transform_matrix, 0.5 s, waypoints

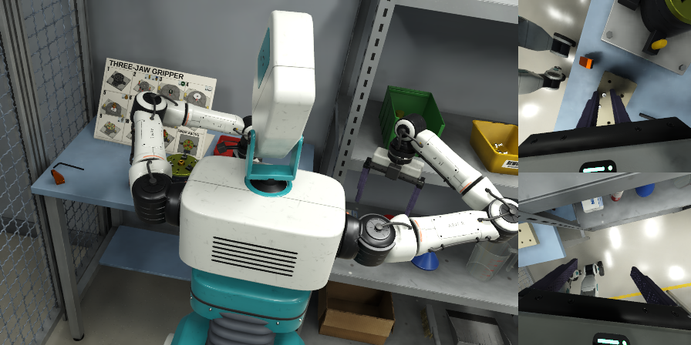R 349 -320 182, 0 0 -100, -34 -94 0, 128. L 455 90 34, 0 0 -100, 86 52 0, 26. Base. Camera -704 -26 969, 81 5 -58, 15 -98 12
right matrix: 0.942 -0.337 -0.004 0.349 -0.337 -0.942 -0.001 -0.320 -0.003 0.003 -1.000 0.182; gripper: 0.128
left matrix: -0.518 0.855 -0.003 0.455 0.855 0.518 0.001 0.090 0.002 -0.002 -1.000 0.034; gripper: 0.026
base: 0.000 0.000 0.000

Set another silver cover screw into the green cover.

left matrix: -0.518 0.855 0.001 0.455 0.855 0.518 -0.002 0.089 -0.002 -0.001 -1.000 0.033; gripper: 0.000
